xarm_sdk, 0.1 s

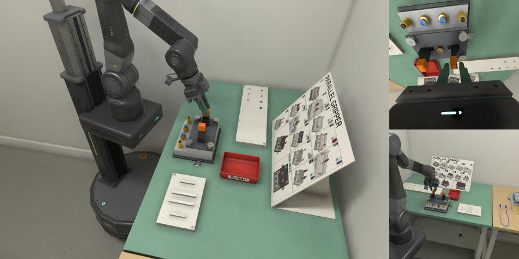R 454 -10 144, 39 10 -91, -24 97 0, 24. Base. Camera 773 -735 774, -33 65 -68, 89 45 -1
arm.set_servo_cartesian([454.1, -9.6, 144.2, 179.9, 23.9, -165.9])
arm.set_gripper_position(187)
base.move(0.0, 0.0, 0.0)

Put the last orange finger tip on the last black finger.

arm.set_servo_cartesian([447.6, -10.3, 176.7, 179.6, 19.2, -166.0])
arm.set_gripper_position(496)
base.move(0.0, -0.1, 0.0)
